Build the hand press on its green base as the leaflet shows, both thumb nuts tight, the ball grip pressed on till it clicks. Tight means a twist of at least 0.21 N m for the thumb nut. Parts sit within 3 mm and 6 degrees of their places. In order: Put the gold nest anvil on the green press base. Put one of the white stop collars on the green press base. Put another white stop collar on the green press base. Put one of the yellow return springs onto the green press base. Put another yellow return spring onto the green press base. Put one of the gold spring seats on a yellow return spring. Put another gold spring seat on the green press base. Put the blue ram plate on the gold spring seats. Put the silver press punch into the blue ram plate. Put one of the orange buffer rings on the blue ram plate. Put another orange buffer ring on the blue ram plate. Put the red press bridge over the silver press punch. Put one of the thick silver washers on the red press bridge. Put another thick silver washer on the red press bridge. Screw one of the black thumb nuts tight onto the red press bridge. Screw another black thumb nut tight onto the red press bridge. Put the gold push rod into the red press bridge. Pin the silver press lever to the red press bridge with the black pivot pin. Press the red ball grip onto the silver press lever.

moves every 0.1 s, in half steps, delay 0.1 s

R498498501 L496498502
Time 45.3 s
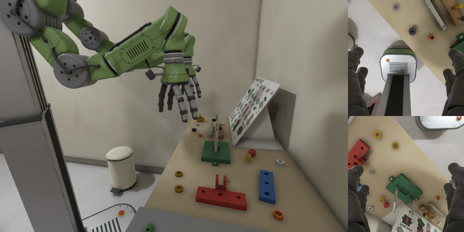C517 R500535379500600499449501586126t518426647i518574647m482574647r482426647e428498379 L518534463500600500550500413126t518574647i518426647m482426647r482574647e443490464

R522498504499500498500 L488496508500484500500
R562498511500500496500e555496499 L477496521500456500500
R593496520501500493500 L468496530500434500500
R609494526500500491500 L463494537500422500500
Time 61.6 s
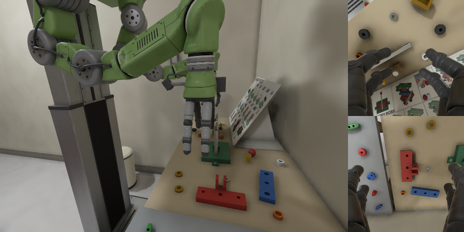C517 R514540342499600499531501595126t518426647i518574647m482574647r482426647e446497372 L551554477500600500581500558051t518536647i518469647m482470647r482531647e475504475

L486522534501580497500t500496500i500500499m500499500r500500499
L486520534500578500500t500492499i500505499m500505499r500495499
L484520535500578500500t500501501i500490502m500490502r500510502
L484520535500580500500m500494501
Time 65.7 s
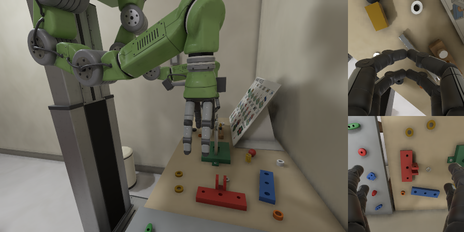C517 R514540342499600499531501595126t518426647i518574647m482574647r482426647e446497372 L550564467500600501555501416002t518510644i518492644m482492644r482509644e472502473

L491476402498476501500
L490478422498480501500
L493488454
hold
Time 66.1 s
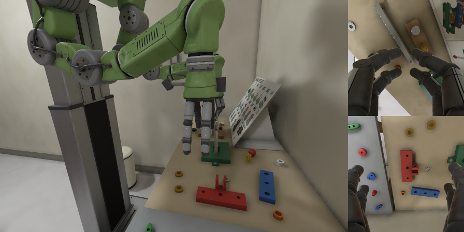C517 R514540342499600499531501595126t518426647i518574647m482574647r482426647e446497372 L549559448500600501567501426013t518515646i518485647m482485646r482515647e474502470

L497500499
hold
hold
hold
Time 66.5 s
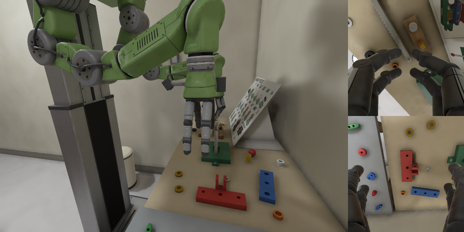C517 R514540342499600499531501595126t518426647i518574647m482574647r482426647e446497372 L549559447500600500568500426013t518515646i518485647m482485646r482515647e475502469

R498504501 L498504501
R498516501e503514501 L498516501e503504501
R498526501e500524500 L498526501e500512500
R498526501e500526500 L498526501e500518500
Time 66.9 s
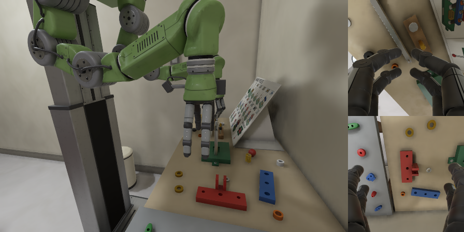C517 R514542342499600499531501595126t518426647i518574647m482574647r482426647e446498372 L549562447499600500568500426013t518515646i518485647m482485646r482515647e475502469

R498520501e502522499 L498520501e502520499
R498518501e502518499 L500516500e503520501
Re503514501 Le503516501
Re504508500 L498502501e503510501
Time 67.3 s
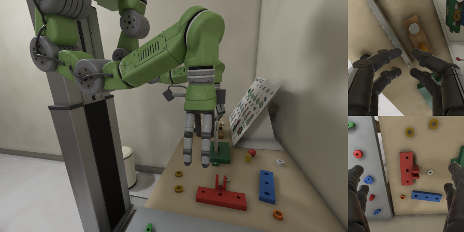C517 R514547342499600499531501595126t518426647i518574647m482574647r482426647e446503372 L549566447499600500568500426013t518515646i518485647m482485646r482515647e474506469

hold
hold
hold
L499470498499498498500
L499438498
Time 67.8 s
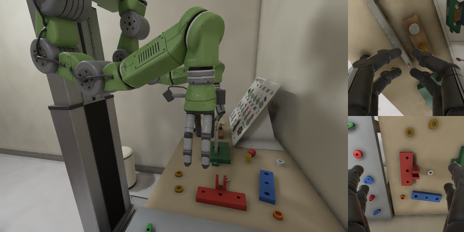C517 R514547342499600499531501595126t518426647i518574647m482574647r482426647e446504372 L549566447500600500568500426013t518515646i518485647m482485646r482515647e475507469

L499408498499496498500
L496394497499496498500e512466496
L495386482498492496500e516472492
L492394462498486496500e520478486
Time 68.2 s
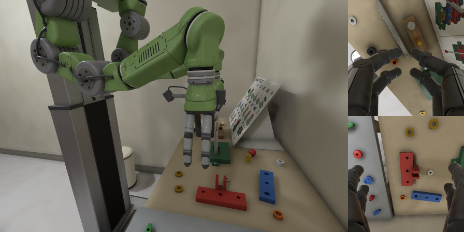C517 R514547342499600499531501595126t518426647i518574647m482574647r482426647e446504372 L549550447502600499569498428013t518515646i518485647m482485646r482515647e475502469

L485422429497478495500e514484479
L479450401497474495500e510492470
Re502500499 L473478384497470495500e512502462
L472492382498470496500
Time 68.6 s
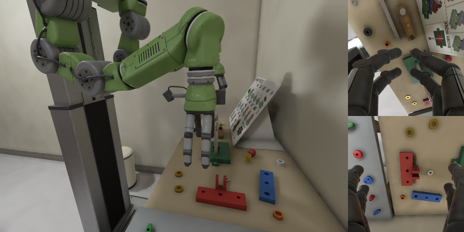C517 R514547342499600499531501595126t518426647i518574647m482574647r482426647e446504372 L546533434506600498578494438013t518515646i518485647m482485646r482515647e477499465

L473502384497470495500e510502457
Re502496499 L476510389496470493500e507502456
L477534402498472492500
L481564418498476492500
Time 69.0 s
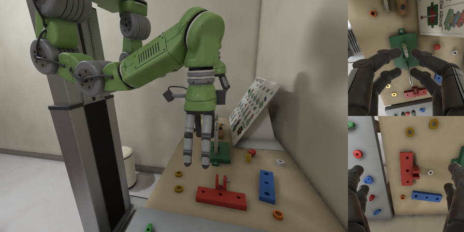C517 R514547342499600499531501595126t518426647i518574647m482574647r482426647e446504372 L542533410511599499589490456013t518515646i518485647m482485646r482515647e479499456

L488590450497482495500
L494604479496490497500
L498610496497494499500
L499606503499496498500
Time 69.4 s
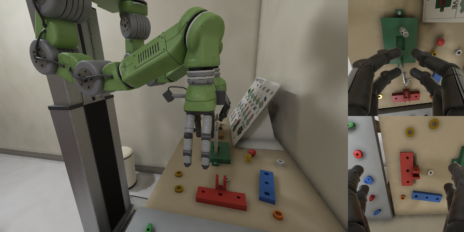C517 R514547341499600499531501595126t518426647i518574647m482574647r482426647e446504372 L539549398514599501594487469013t518515646i518485647m482485646r482515647e479509451

L499588503
L497564504
L497548504
L497540504
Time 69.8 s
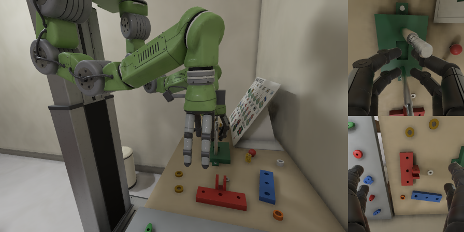C517 R514547342499600499531501595126t518426647i518574647m482574647r482426647e446504372 L539568398514599502595487470013t518515646i518485647m482485646r482515647e478516452

L499524503
hold
hold
hold
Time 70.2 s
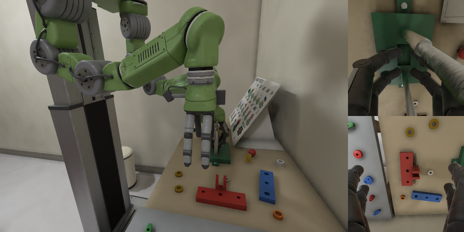C517 R514547342499600499531501595126t518426647i518574647m482574647r482426647e446504372 L539573398514599501595487470013t518515646i518485647m482485646r482515647e477518453

hold
hold
L499500503
L500500504
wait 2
L498498501
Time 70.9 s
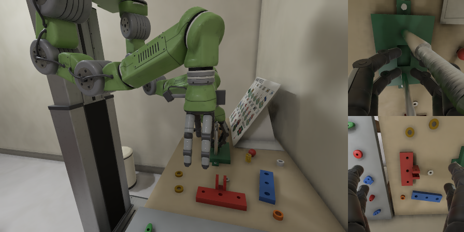C517 R514547342499600499531501595126t518426647i518574647m482574647r482426647e446504372 L539573398514599501595486470013t518515646i518485647m482485646r482515647e477518453

L498492501
L500462500
L501428502
L501398502498504501500
L502384508499510503500
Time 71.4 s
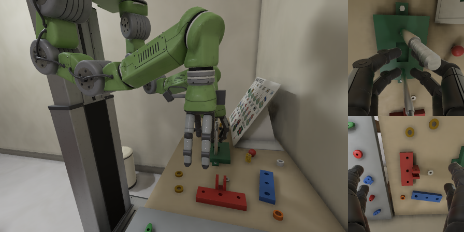C517 R514547342499600499531501595126t518426647i518574647m482574647r482426647e446504372 L540564398515599501594486470013t518515646i518485647m482485646r482515647e478515453

L505384524502522504500
L508398547503532505500
L514430580502546508500
L520462606503558510500
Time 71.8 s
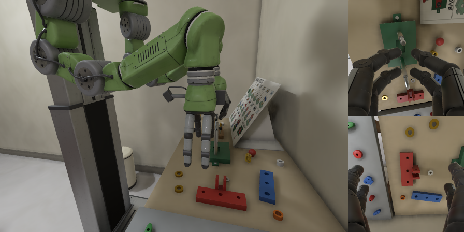C517 R514547341499600499531501595126t518426647i518574647m482574647r482426647e446504372 L541544403513599499590488457013t518515646i518485647m482485646r482515647e479507454

L523488621505562511500
L524498622505564511500
L525502622506564508500
Re502498499 L526506619506562508500e505486529
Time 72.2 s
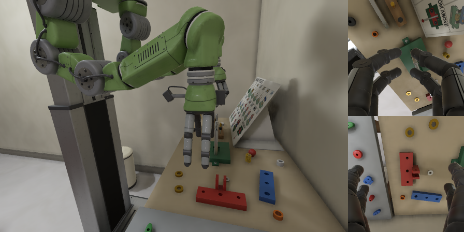C517 R514547342499600499531501595126t518426647i518574647m482574647r482426647e446504372 L545539425505600496565494424013t518515646i518485647m482485646r482515647e477501463

L523524598507550505500
L517546574506538504500
L508562543505522502500
L504566521503510501500
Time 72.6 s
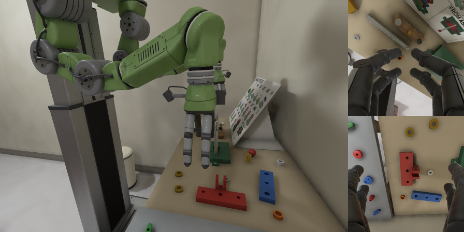C517 R514547342499600499531501595126t518426647i518574647m482574647r482426647e446503372 L550544445500600499533499406013t518515646i518485647m482485646r482515647e478500468

L498564505
L496560502
L497538499
hold
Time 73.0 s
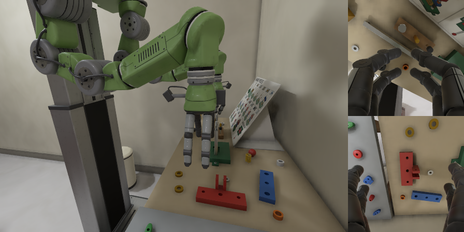C517 R514547342499600499531501595126t518426647i518574647m482574647r482426647e446503372 L550559448499600500529500404013t518515646i518485647m482485646r482515647e477507469

hold
hold
hold
R498498501 L498498501
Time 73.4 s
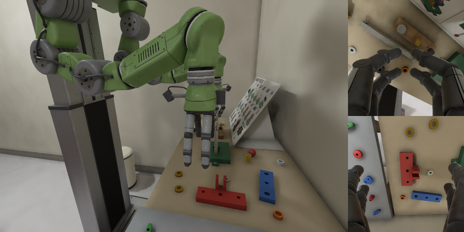C517 R514547342499600499531501595126t518426647i518574647m482574647r482426647e446503372 L550559447499600500529500404013t518515646i518485647m482485646r482515647e477508469

R498488501e502494499 L498490501e498490501
R498474501e502482499 L498476501e500478500
R498466501e502472499 L498466501e500470500
R498470501e499472498 L498468501e500472500
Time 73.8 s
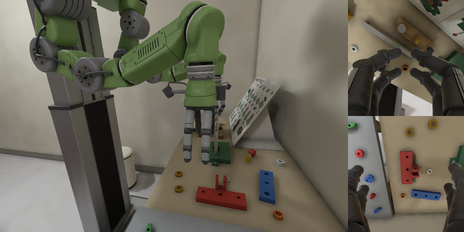C517 R514543342499600499531501595126t518426647i518574647m482574647r482426647e446500372 L550555447499600500529500404013t518515646i518485647m482485646r482515647e476504469

Re499480498 L498482501e500480500
R498496501
hold
hold
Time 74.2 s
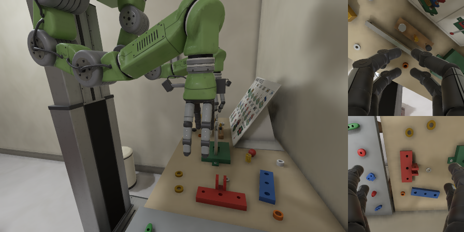C517 R514541342499600499531501595126t518426647i518574647m482574647r482426647e446498372 L550553447499600500529500404013t518515646i518485647m482485646r482515647e476501469

hold
L501508533t500503500i500497500m500497500r500503500
L504518565t500509500i500492500m500492500r500508500
L505526589t500514500i500486500m500487500r500513500
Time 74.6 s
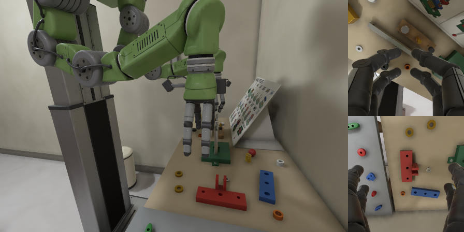C517 R514541342499600499531501595126t518426647i518574647m482574647r482426647e446498372 L550554451499600500529500404016t518516647i518484647m482484646r482516647e476502469

L503530599m500489500
L497532605
L488532605r500503500
L478530603
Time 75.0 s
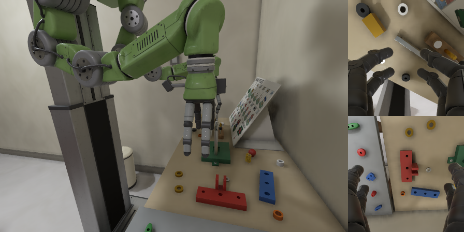C517 R514541342499600499531501595126t518426647i518574647m482574647r482426647e446498372 L551561472499600499529499404042t518529647i518472647m482472646r482528647e474504473

L472528601m500499500
L468528601
L465528596
L468532570
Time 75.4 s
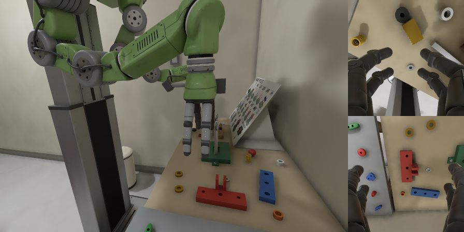C517 R514541342499600499531501595126t518426647i518574647m482574647r482426647e446498372 L545567493499600499529499404042t518529647i518471647m482471646r482528647e470505477

L476532541
L487522518
hold
hold
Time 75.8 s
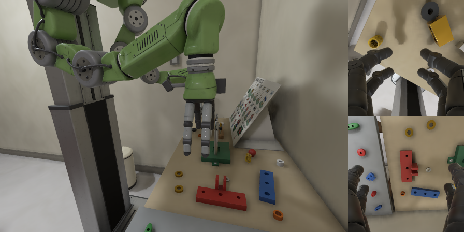C517 R514541342499600499531501595126t518426647i518574647m482574647r482426647e446498372 L541572501499600499529500404042t518529647i518471647m482471646r482528647e468507478

hold
hold
hold
L497498499
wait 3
